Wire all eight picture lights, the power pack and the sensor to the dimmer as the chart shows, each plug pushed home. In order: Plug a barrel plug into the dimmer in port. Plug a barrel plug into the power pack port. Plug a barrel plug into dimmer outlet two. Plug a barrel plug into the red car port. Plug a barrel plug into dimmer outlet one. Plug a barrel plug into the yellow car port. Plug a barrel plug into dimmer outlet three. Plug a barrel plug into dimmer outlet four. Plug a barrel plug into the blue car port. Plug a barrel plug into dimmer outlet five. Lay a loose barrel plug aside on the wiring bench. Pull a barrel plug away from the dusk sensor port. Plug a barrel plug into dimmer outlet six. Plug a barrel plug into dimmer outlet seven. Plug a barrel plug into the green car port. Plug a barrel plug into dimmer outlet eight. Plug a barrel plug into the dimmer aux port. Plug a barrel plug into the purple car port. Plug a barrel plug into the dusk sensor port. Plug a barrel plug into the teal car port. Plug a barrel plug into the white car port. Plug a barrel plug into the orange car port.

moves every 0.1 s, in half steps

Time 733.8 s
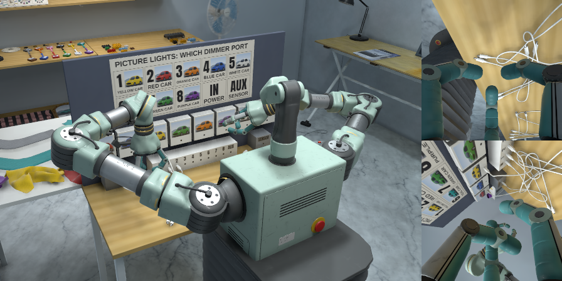C528 R516663597414549517505541409031t500528603i518510647m482510647e636645591 L449682542500600500434500575028t500522632i519489633m481489632e413625481

hold
R499500496
hold
hold
hold
hold
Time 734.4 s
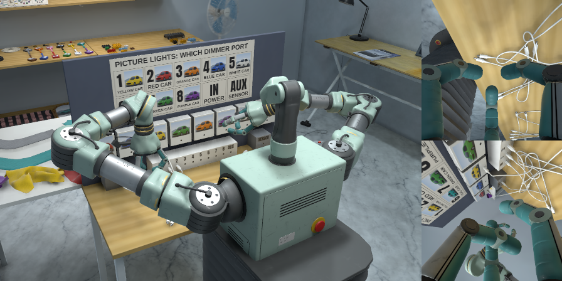C528 R516664596414549517505541409031t500529603i518510647m482510647e635645592 L449682542500600500434500575028t500522632i519489633m481489632e413625481

R499502498501506494500
R495508497503514488500
R491514494505522481500
R489518493503530478500
R487522493502534476500
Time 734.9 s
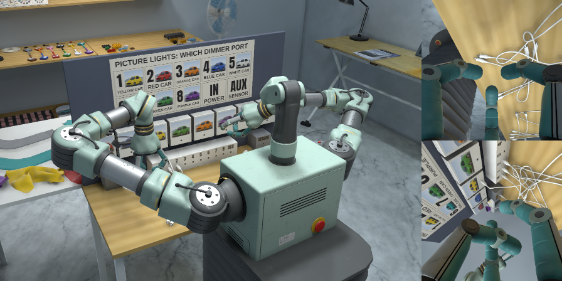C528 R515667596424558530497542409031t500529603i518510647m482510647e628642595 L449682542500600500434500575028t500522632i519489633m481489632e413625481

R487524493500536475500e414454527
R487526495500534475500
R489526495497534477500
R489526495495536476500
R489530495493536478500
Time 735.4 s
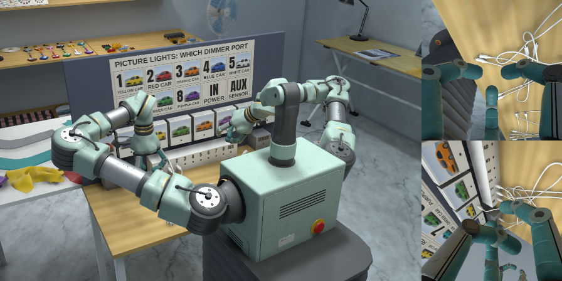C528 R512674596446571546480542412031t500529603i518510647m482510647e609632600 L449681542500600500434500575028t500522632i519489633m481489632e414625481

R487530495491536477500
R487532495490536479500
R487532495488536481500
R487534495488536481500
R489536495486536482500
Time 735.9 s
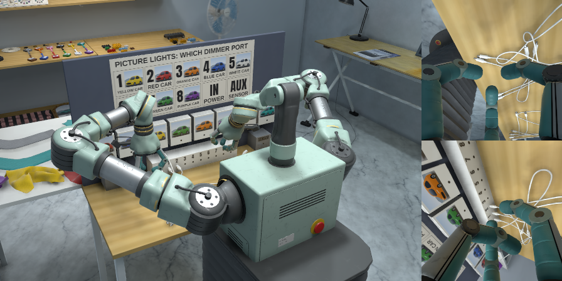C528 R510682596473582551462540416031t500528603i518510647m482510647e588627600 L448682542500600500434500575028t500522632i519489633m481489632e414625481

R489536495485536484500
R488536497483536486500
R488536497482536488500
R488538497482536490500
R488536497482536490500
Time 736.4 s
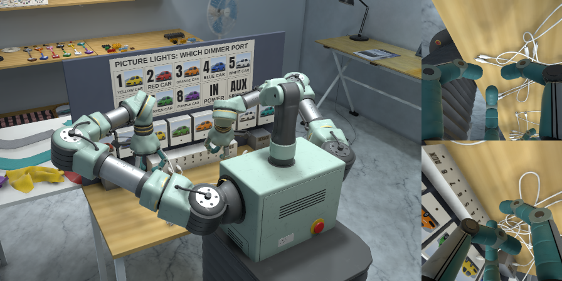C528 R507691595495590544443534425031t500529603i518510647m482510647e574629600 L448682542500600500434500575028t500522632i519489633m481489632e414625481

R488536497481536492500
R486534497479536493500
R486534497479536495500
R484534496479534495500
R486536497478534497500
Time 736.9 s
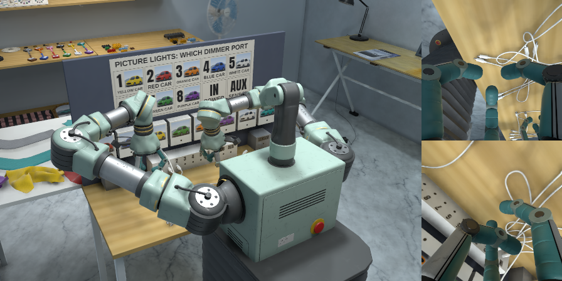C528 R504700594511596527426526438031t500529603i518510647m482510647e565636599 L448682542500600500434500575028t500522632i519489633m481489632e414625481

R486538497478536499500
R488542497479536501500
R488550497481538502500
R493560496485538501500
R495566497489538502500
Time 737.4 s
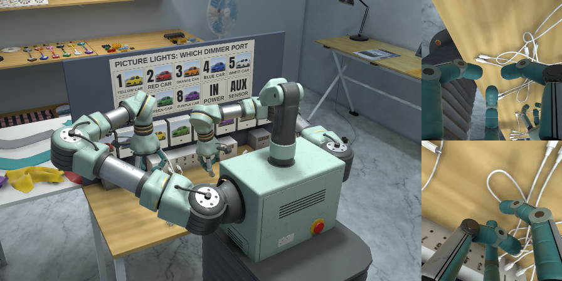C528 R501712593516598509410518459031t500528603i518510647m482510647e561648599 L448682542500600500434500575028t500522632i519489633m481489632e414625481

R497568495496532501500
R499562496498524501500
R501540496500514502500
hold
hold
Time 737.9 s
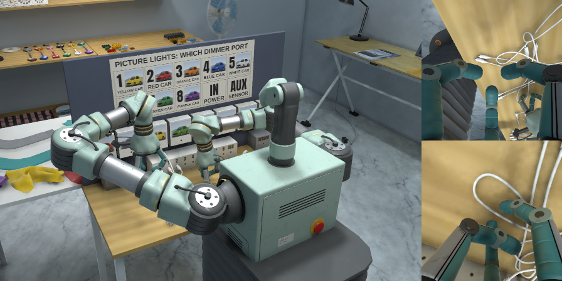C528 R501722593516599505405517472031t500529603i518510647m482510647e561658599 L448682542500600500434500575028t500522632i519489633m481489632e414625481

hold
hold
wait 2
R504498501
hold
hold
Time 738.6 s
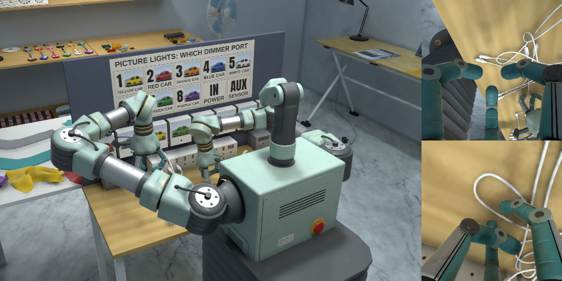C528 R501722593516599505405517472031t500529603i518510647m482510647e561658599 L448682542500600500434500575028t500522632i519489633m481489632e414625481

hold
hold
R502500499
R502504499
R502508499
R502508499
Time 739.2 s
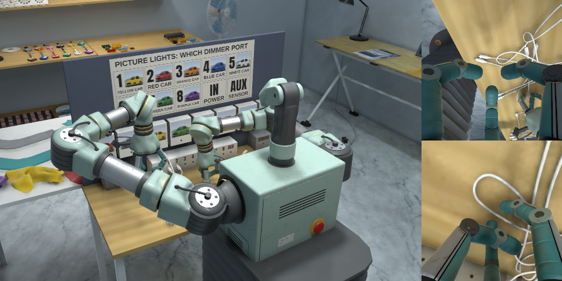C528 R501723593516599505405517472031t500529603i518510647m482510647e561658599 L448682542500600500434500575028t500522632i519489633m481489632e414625481

hold
hold
R502498499
hold
hold
R502500500
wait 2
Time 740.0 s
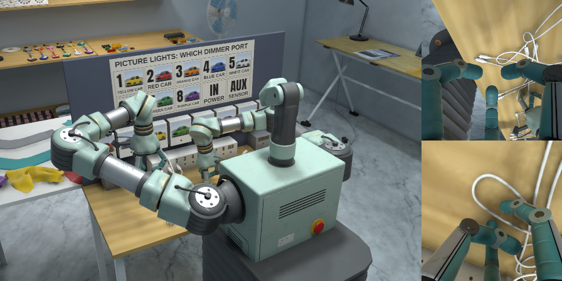C528 R501724593516599505405517472031t500529603i518510647m482510647e561659599 L448682542500600500434500575028t500522632i519489633m481489632e414625481

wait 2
Rm499500500
R502500499
hold
Rm499501500
Ri500501500
hold
Ri500502501
Ri491496501m509496501
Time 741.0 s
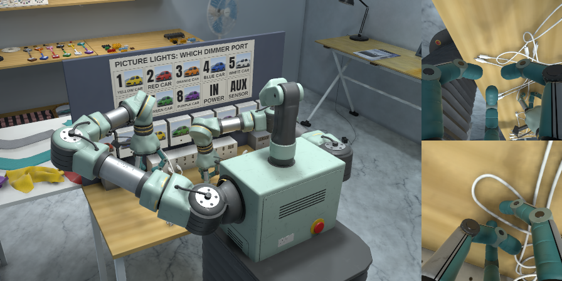C528 R501724593516599505405517472031t500529603i518510646m482510646e561659599 L448682542500600500434500575028t500522632i519489633m481489632e414625481

hold
hold
Ri499500501m501500501
Ri505502503m495502503
Ri509503504m491503504
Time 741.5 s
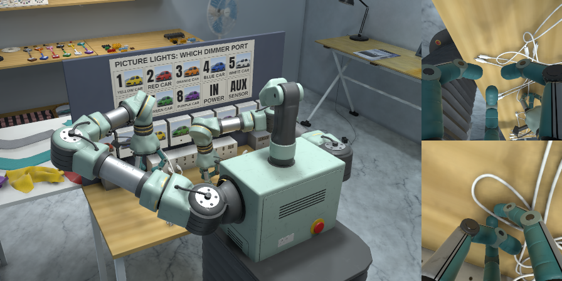C528 R501724593516599505405517472020t500528603i510506647m489507647e561659599 L448682542500600500434500575028t500522632i519489633m481489632e414625481

Ri511504504m489503504
hold
hold
hold
hold
R506498499
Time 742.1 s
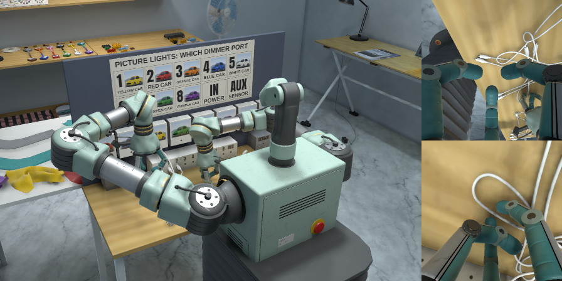C528 R501724593516599505405517472026t500529603i515507649m484507649e561659599 L448682542500600500434500575028t500522632i519489633m481489632e414625481

R508490500
R512482503
R513478505i502501501m498501501
R511482505
hold
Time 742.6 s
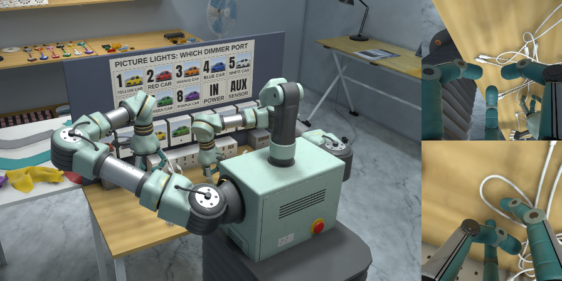C528 R503721594516599505405517472034t500529603i520510651m479509651e563657600 L448682542500600500434500575028t500522632i519489633m481489632e414625481

hold
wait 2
Ri496500497m504500497
R502496499
Ri497500497m504500497
Ri498499497m503500497
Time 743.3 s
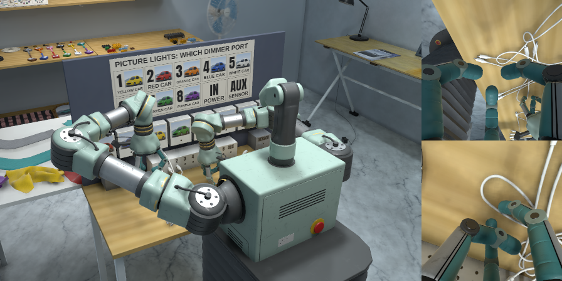C528 R503721594516599505405517472028t500528603i516509648m484509648e563657600 L448682542500600500434500575028t500522632i519489633m481489632e414625481

hold
hold
hold
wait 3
R499504498
R495510495
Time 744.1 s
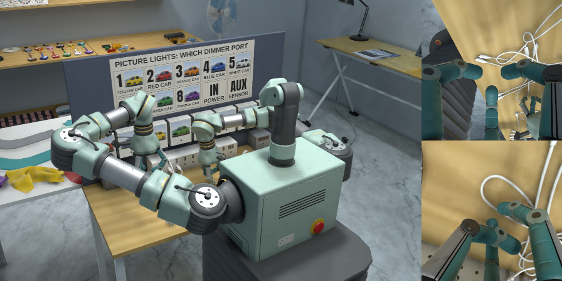C528 R503721594516599505405517472026t500528603i515509646m485509646e563657600 L448682542500600500434500575028t500522632i519489633m481489632e414625481

R491516494
R491516494
hold
hold
hold
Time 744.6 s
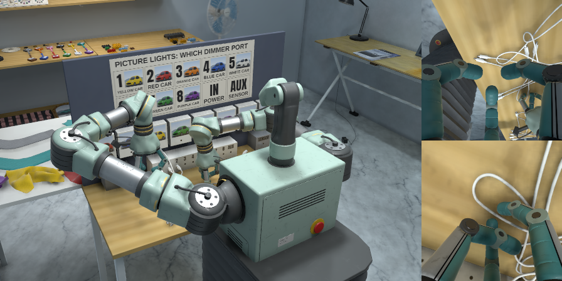C528 R501724593516599505405517472026t500529603i515509646m485509646e561659599 L448682542500600500434500575028t500522632i519489633m481489632e414625481

Ri492495500m508495500
R502498499
Ri493496500
hold
hold
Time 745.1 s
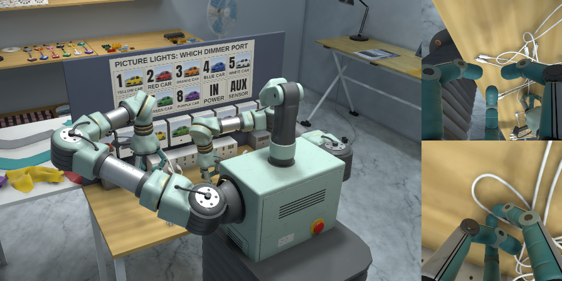C528 R501724593516599505405517472017t500529603i509505647m491505647e561659599 L448682542500600500434500575028t500522632i519489633m481489632e414625481

hold
Rt500500499
Rt500500498
hold
hold
Rt500500501
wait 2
R506492501t500500501
R511486505
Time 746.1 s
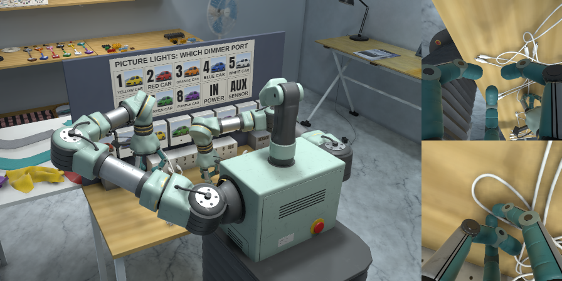C528 R501724593516599505405517472017t500529602i509504647m491505647e561659599 L448682542500600500434500575028t500522632i519489633m481489632e414625481

R517480508
R521480509t500500499
R524480512t500499498
R526480512
R526482512500498500500
